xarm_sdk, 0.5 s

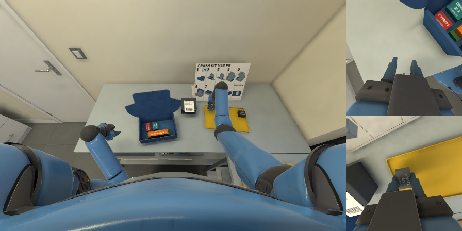R 641 -304 60, 3 -1 -100, -20 -98 0, 35. L 408 370 130, 46 0 -89, -57 -77 -30, 38. Base. Head 0 58. Camera 100 0 808, 53 0 -85, 0 -100 0
right.set_servo_cartesian([641.3, -303.6, 60.0, 180.0, -2.0, -11.3])
right.set_gripper_position(317)
left.set_servo_cartesian([408.2, 369.6, 129.6, -161.3, -20.7, -43.3])
left.set_gripper_position(347)
base.move(0.0, 0.0, 0.0)
head.move(0.0, 58.0)

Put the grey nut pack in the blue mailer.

right.set_servo_cartesian([563.5, -262.3, 105.0, 180.2, -11.6, -6.5])
right.set_gripper_position(282)
left.set_servo_cartesian([407.4, 369.8, 129.9, -161.3, -20.7, -43.3])
base.move(0.0, -0.2, 0.0)
